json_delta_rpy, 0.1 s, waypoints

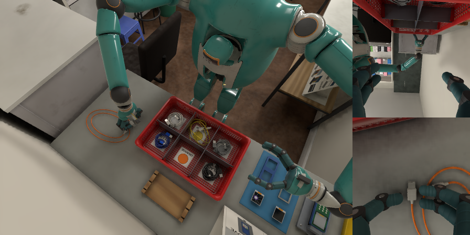R 524 -216 830, 6 -1 -100, 99 -16 6, 24, tips 0 -21 129, 12 20 131, -12 20 130. L 440 325 1017, 1 -100 -8, 100 1 0, 110, tips 0 64 145, 12 -63 146, -12 -63 147. Base. Camera 706 174 1620, -37 -26 -89, -56 83 -1

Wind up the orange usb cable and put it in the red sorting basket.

{"right": {"position": {"x": -1.7, "y": 0.2, "z": -5.3}, "rotation": {"roll": 0.1, "pitch": 0.2, "yaw": 0.2}, "thumb": {"thumb_x": 0.0, "thumb_y": -0.1, "thumb_z": 0.0}, "index": {"index_x": 0.0, "index_y": 0.3, "index_z": -0.1}, "middle": {"middle_x": 0.0, "middle_y": 0.5, "middle_z": 0.0}}, "left": {"position": {"x": 0.1, "y": -0.5, "z": -0.1}, "rotation": {"roll": -0.2, "pitch": -0.2, "yaw": 0.0}, "thumb": {"thumb_x": 0.0, "thumb_y": -0.2, "thumb_z": 0.0}, "index": {"index_x": 0.0, "index_y": 0.1, "index_z": 0.0}, "middle": {"middle_x": 0.0, "middle_y": -0.3, "middle_z": -0.2}}, "base": {"forward": 0.8, "left": -0.2, "turn_left": 0.0}}
